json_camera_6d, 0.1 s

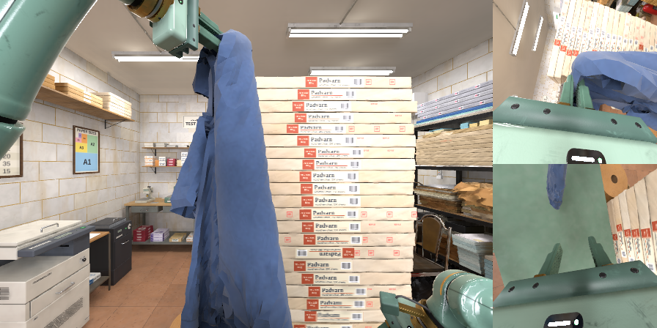R 252 376 378, -42 82 39, 0 -42 91, 50. L -47 -225 374, 58 2 81, 0 100 -2, 7. Base. Head 0 0. Camera 1547, 0 -100 0
{"right": {"position": [0.252, 0.376, 0.378], "rotation": [-0.908, -0.381, -0.175, 0.004, -0.424, 0.906], "gripper": 0.050}, "left": {"position": [-0.047, -0.225, 0.374], "rotation": [0.815, -0.010, -0.580, -0.004, 1.000, -0.022], "gripper": 0.007}, "base": [0.000, 0.000, 0.000], "head": [0.001, 0.000]}

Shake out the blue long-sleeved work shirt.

{"right": {"position": [0.252, 0.376, 0.378], "rotation": [-0.908, -0.382, -0.175, 0.004, -0.424, 0.905], "gripper": 0.050}, "left": {"position": [-0.048, -0.254, 0.372], "rotation": [0.820, -0.004, -0.573, 0.002, 1.000, -0.004], "gripper": 0.006}, "base": [0.000, 0.000, 0.000], "head": [0.001, 0.001]}
